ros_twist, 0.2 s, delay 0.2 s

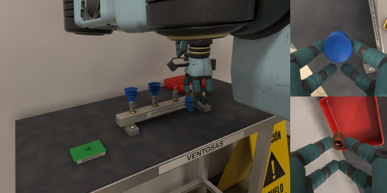R 663 -208 152, 31 1 -95, -90 34 -28, 10, tips 19 -13 131, 19 13 130, -19 6 127, -19 -6 127. L 373 -38 75, 0 0 -100, 94 -34 0, 28, tips 19 22 131, 19 -23 131, -19 -10 127, -19 11 127. Base. Camera -96 381 333, 83 -43 -36, -48 -88 -5

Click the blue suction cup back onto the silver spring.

right_twist: {linear: {x: 0.000, y: 0.000, z: 0.000}, angular: {x: 0.00, y: 0.00, z: 0.00}}
right_gripper: {position: 0.000}
right_thumb: {thumb_x: 0.000, thumb_y: 0.000, thumb_z: 0.000}
right_index: {index_x: 0.000, index_y: 0.000, index_z: 0.000}
right_middle: {middle_x: 0.000, middle_y: 0.000, middle_z: 0.000}
right_ring: {ring_x: 0.000, ring_y: 0.000, ring_z: 0.000}
left_twist: {linear: {x: 0.119, y: -0.002, z: 0.056}, angular: {x: 0.00, y: 0.00, z: 0.00}}
left_gripper: {position: 0.012}
left_thumb: {thumb_x: 0.000, thumb_y: 0.000, thumb_z: 0.000}
left_index: {index_x: 0.000, index_y: 0.000, index_z: 0.000}
left_middle: {middle_x: 0.000, middle_y: 0.000, middle_z: 0.000}
left_ring: {ring_x: 0.000, ring_y: 0.000, ring_z: 0.000}
cmd_vel: {linear: {x: 0.000, y: 0.000}, angular: {z: 0.00}}
